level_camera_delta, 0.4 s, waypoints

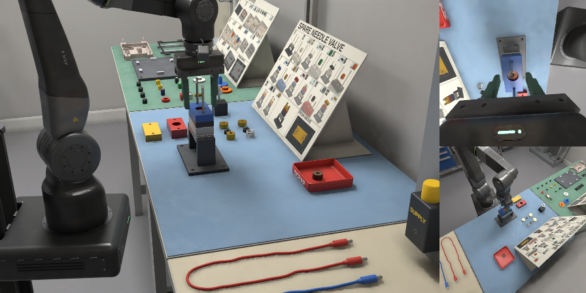R -53 445 1248, 0 100 0, -97 0 -24, 56. Base. Camera 598, -1 41 91, 100 1 0

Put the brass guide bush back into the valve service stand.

R512412514500500500486 B500500500
